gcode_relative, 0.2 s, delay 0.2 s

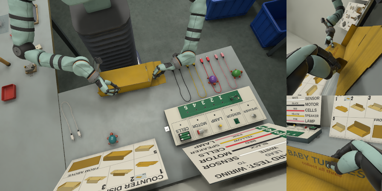R 473 -15 78, 8 71 -70, 100 -8 4, 0, tips 15 35 103, 18 43 106, 3 42 105. L 443 198 24, 28 -60 -75, 5 79 -61, 0, tips 12 -43 99, 18 -40 102, 4 -45 103. Base. Camera 816 71 853, -33 4 -94, 27 96 -6

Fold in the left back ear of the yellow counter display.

T1 G91 G1 X0.0 Y0.0 Z0.0 A0.0 B0.0 C0.0 S0.1
T2 G91 G1 X-3.9 Y-19.2 Z0.6 A0.3 B1.9 C-1.3 S6.9
T2 M100 (index) 0.1 1.1 0.4
